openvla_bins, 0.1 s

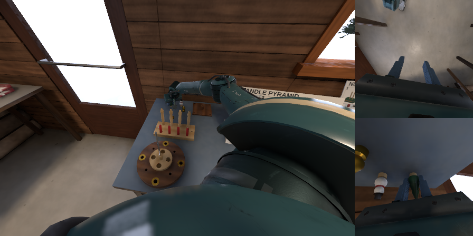R -46 -107 864, -18 31 94, -94 24 -25, 26. L -547 316 47, 1 73 69, -59 56 -59, 50. Base. Head -43 43. Camera 546, 0 -73 -69

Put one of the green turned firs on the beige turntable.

128 119 119 128 133 133 47 128 128 128 128 128 128 115 128 128 128 128 128
